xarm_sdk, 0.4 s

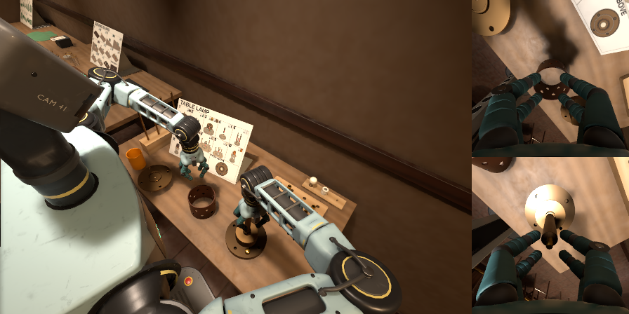R 386 -47 187, 0 0 -100, 91 -42 0, 27, tips 18 -22 131, 19 22 131, -19 22 131, -19 -22 131. L 336 241 190, 0 0 -100, 96 -30 0, 27, tips 19 22 131, 19 -21 131, -19 -21 131, -19 21 131. Base. Camera 132 -285 857, 42 55 -72, 81 -59 2
right.set_servo_cartesian([386.3, -46.8, 186.8, 180.0, 0.0, 65.0])
right.set_gripper_position(208)
right.move_thumb(18.3, -21.7, 130.5)
right.move_index(18.6, 21.8, 131.1)
right.move_middle(-18.6, 21.7, 130.8)
right.move_ring(-18.6, -22.0, 131.0)
left.set_servo_cartesian([336.1, 240.6, 190.3, 179.9, 0.1, 72.8])
left.set_gripper_position(203)
left.move_thumb(18.6, 21.6, 131.0)
left.move_index(18.6, -21.3, 131.1)
left.move_middle(-18.6, -21.1, 131.0)
left.move_ring(-18.6, 21.0, 130.9)
base.move(0.0, 0.0, 0.0)

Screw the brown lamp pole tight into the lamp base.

right.set_servo_cartesian([405.8, -43.4, 187.6, 180.1, 0.0, 126.8])
right.move_thumb(18.3, -21.6, 130.6)
right.move_index(18.6, 21.7, 131.1)
right.move_ring(-18.6, -21.6, 131.4)
left.set_servo_cartesian([336.1, 240.9, 190.4, 180.0, 0.1, 72.8])
left.set_gripper_position(205)
left.move_index(18.6, -21.6, 131.2)
left.move_middle(-18.6, -21.2, 130.9)
left.move_ring(-18.6, 21.2, 130.8)
base.move(0.1, 0.0, 0.0)
